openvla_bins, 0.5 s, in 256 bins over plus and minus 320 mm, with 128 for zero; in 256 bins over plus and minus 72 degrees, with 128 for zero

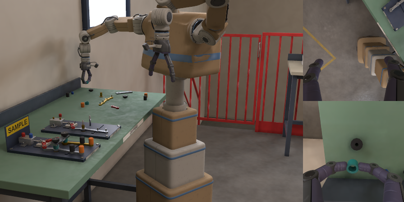R -426 -114 2471, 0 96 27, -28 26 -92, 18, tips 0 -19 130, 0 15 130. L 41 -104 1536, 0 96 27, -59 -22 78, 126, tips 0 75 146, 0 -74 147. Base. Camera 1472, 0 -96 -27

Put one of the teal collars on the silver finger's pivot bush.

128 128 127 128 128 128 6 128 128 128 128 128 128 128 129 127 128 128 128 255 128 128 128 128 128 128 157 158 132
